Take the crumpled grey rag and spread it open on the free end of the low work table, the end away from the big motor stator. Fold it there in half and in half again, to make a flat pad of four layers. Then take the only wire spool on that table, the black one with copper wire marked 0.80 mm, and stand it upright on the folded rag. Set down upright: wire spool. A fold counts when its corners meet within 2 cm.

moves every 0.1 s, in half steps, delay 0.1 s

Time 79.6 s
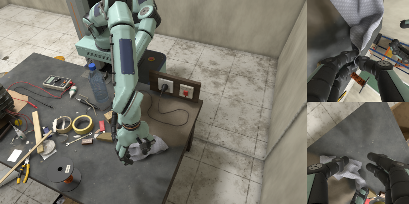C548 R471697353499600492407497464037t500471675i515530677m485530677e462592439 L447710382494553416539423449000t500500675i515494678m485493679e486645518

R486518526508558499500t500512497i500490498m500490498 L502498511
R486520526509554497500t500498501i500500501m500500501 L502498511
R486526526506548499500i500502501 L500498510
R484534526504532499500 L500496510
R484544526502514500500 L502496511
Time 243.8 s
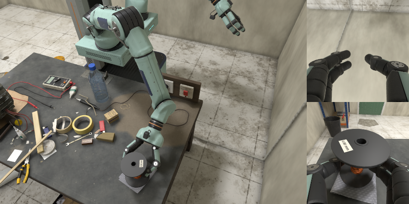C548 R470715345458550424413500549062t500457676i515542678m485541678e468606434 L601661508562558446547528584034t500529677i515473678m485472678e502559576

hold
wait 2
R509498518t500496500i500503500m500504500
R521496536
R527494547
R526494551
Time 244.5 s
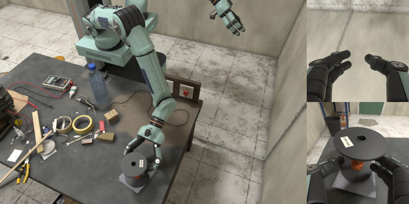C548 R472715350458550424413500549069t500453676i515545678m485545678e471603437 L601661508562558446547528584034t500529677i515473678m485472678e502559576

R530488555
R532478554
R527458549
R524440542e492450527
R520424538
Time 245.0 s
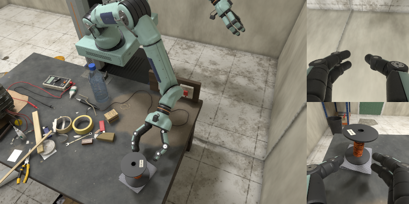C548 R480708364458549424412501548070t500453676i515545678m485545678e473594444 L601661508562558446547528584034t500529677i515473678m485472678e502559576

R517420531
R516418529
R514424527
R511438520
R508456513
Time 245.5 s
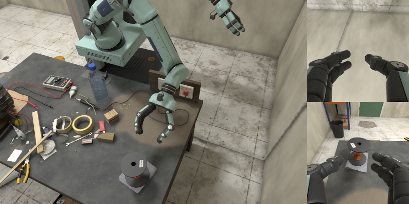C548 R485687372458550424412501548070t500453676i515545678m485545678e468580453 L601661508562558446547528584034t500529677i515473678m485472678e502559576

R505478507
R504492503
hold
hold
hold
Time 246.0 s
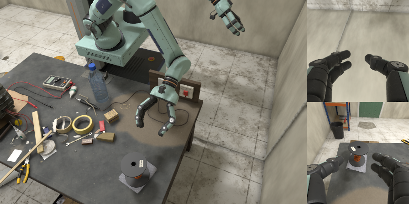C548 R486683374458550424413500549070t500453676i515545678m485545678e467578454 L601661508562558446547528584034t500529677i515473678m485472678e502559576

hold
hold
hold
hold
hold
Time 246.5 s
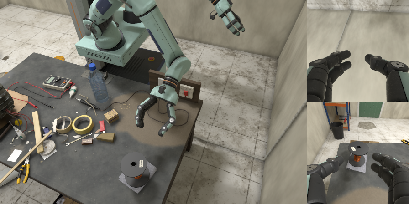C548 R486683374458549424413500549070t500453676i515545678m485545678e467578454 L601661508562558446547528584034t500529677i515473678m485472678e502559576

hold
hold
hold
hold
hold
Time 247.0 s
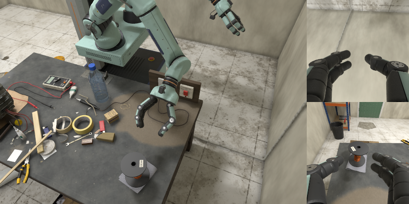C548 R486683374458549424413500549070t500453676i515545678m485545678e467578454 L601661508562558446547528584034t500529677i515473678m485472678e502559576

done
